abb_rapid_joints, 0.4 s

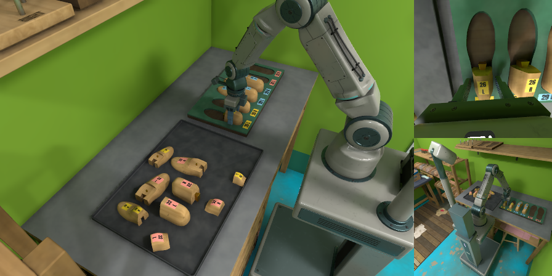R joints 0 36 -18 116 21 30 -33, 498 -110 43, 0 0 -100, 2 -100 0, 55. Torso joints 516. Base. Camera 202 727 802, 31 -63 -71, -90 -44 0
MoveAbsJ [-0.3,36.4,-17.7,116.2,21.0,30.4,-33.3], vmax, fine, tool0;
g_MoveTo 55.5;
Set_torso [515.8];
Set_base [0.0,0.0,0.0];

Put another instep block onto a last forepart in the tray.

MoveAbsJ [-5.3,29.5,-22.2,117.1,18.1,36.7,-25.6], vmax, fine, tool0;
Set_base [0.2,0.0,0.0];
